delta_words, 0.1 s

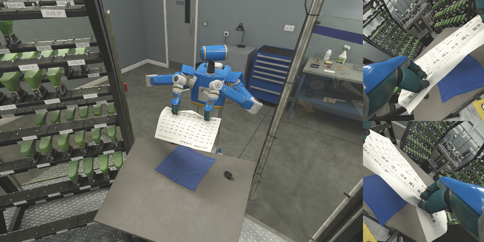R -37 781 1160, 0 100 0, -34 0 -94, 0, tips 15 45 122, 22 56 126, 4 54 124. L 169 780 1086, 0 100 0, 34 0 94, 0, tips 17 -45 122, 21 -57 126, 4 -54 124. Base. Camera 1116, 0 59 81, 100 0 0

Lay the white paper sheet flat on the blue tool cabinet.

R left 2 down 1 near 1 tipaway 0t501509497i499489496m500496498 L left 1 down 1 near 1 tipaway 0t500492497i499511496m500503499 B440482517
